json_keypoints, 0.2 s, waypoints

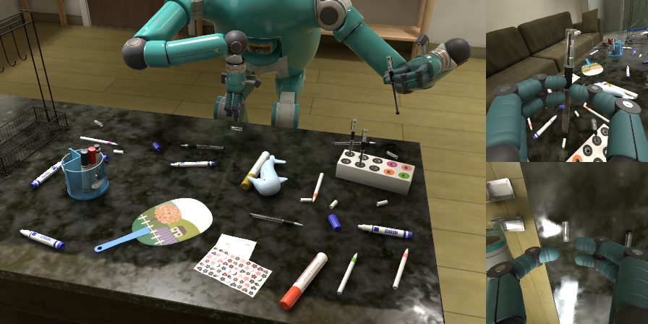R 407 -25 516, 0 0 -100, 100 -3 0, 18, tips 0 -18 130, 12 17 131, -12 17 131. L 597 415 754, 69 -71 -13, -71 -64 -30, 3, tips 0 11 129, 12 -9 130, -12 -9 130. Base. Camera 1755 290 1277, -81 -17 -57, -21 98 0
{"right": {"points": [406.5, -24.7, 635.5, 387.8, -24.3, 515.5, 426.0, -25.6, 515.6], "thumb": [0.0, -18.2, 129.8], "index": [11.5, 16.9, 130.6], "middle": [-11.5, 17.2, 130.9]}, "left": {"points": [513.4, 499.6, 770.1, 588.6, 407.5, 750.6, 604.6, 421.9, 757.5], "thumb": [0.0, 10.7, 129.0], "index": [11.5, -8.9, 130.3], "middle": [-11.5, -9.0, 130.1]}, "base": [0.0, 0.0, 0.000]}

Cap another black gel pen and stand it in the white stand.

{"right": {"points": [406.6, -24.7, 635.4, 387.8, -24.3, 515.4, 426.1, -25.6, 515.5], "thumb": [0.0, -18.1, 130.2], "index": [11.5, 17.3, 130.9], "middle": [-11.5, 17.2, 131.2]}, "left": {"points": [509.3, 501.7, 702.7, 590.1, 412.9, 693.2, 603.7, 427.3, 696.4], "thumb": [0.0, -4.1, 118.8], "index": [11.5, 5.0, 121.3], "middle": [-11.5, 4.0, 122.1]}}
